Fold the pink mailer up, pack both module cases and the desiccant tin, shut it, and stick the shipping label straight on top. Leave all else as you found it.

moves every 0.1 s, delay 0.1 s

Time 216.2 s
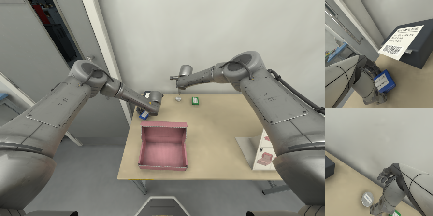C545 R532633433500600500504500600075t511505634i525597636m507597635r488597632e568545333 L467657390500600500587500451052t513484634i525415636m507415635r488416631e433552334 E500545

Lt502477496i499513498m500508499
Lt502478496
Lt502478496r501503500
Lt501478496
R500502498 L500497499t501478496
R501520499 L500486499t501478496
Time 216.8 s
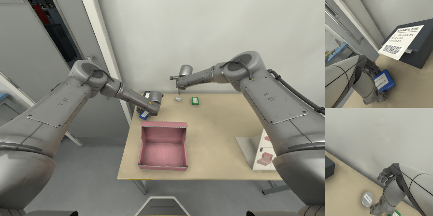C545 R532633433500600500504500600075t511505634i525597636m507597635r488598632e568545333 L467657390500600500587500451051t513483634i525416635m507416635r489416632e433552334 E500545

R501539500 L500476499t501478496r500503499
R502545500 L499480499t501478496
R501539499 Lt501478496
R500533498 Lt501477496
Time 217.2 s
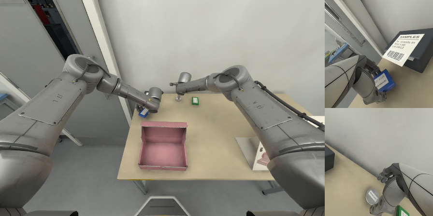C545 R533649434500600500504500600076t511505634i525597636m507597635r488598632e564560333 L467651390500600500587500451051t513483634i525416635m507416635r489416631e431547333 E500545

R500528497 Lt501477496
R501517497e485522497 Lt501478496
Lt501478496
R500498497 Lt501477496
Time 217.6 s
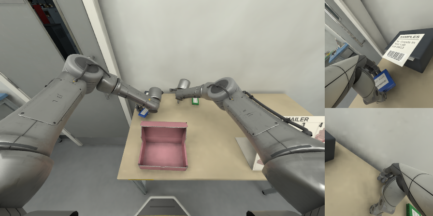C545 R533657434500600500504500600076t511505634i525597636m507597635r488598632e561567332 L467651389500600500587500451051t513483634i525416635m507416635r489416631e431548333 E500545

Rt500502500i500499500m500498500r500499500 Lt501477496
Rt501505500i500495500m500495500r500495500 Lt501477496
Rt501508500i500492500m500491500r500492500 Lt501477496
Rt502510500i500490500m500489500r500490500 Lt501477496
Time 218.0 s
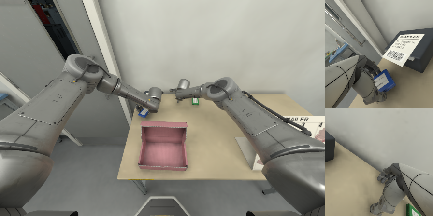C545 R533657434500600500504500600066t512510634i525592636m507592635r489593632e560567332 L467651390500600500587500451051t513483634i525416635m507416635r489416631e431548333 E500545

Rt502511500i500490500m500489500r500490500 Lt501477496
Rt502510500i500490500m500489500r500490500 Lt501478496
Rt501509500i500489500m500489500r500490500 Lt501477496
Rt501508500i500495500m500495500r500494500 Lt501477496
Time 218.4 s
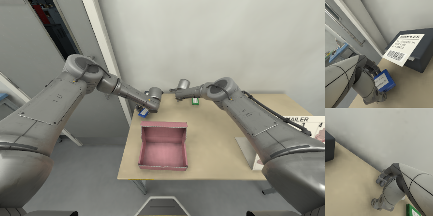C545 R533657434500600500504500600039t514523634i525579636m507577635r489580632e560567332 L467651390500600500587500451051t513483634i525416635m507416635r489416631e431548333 E500545

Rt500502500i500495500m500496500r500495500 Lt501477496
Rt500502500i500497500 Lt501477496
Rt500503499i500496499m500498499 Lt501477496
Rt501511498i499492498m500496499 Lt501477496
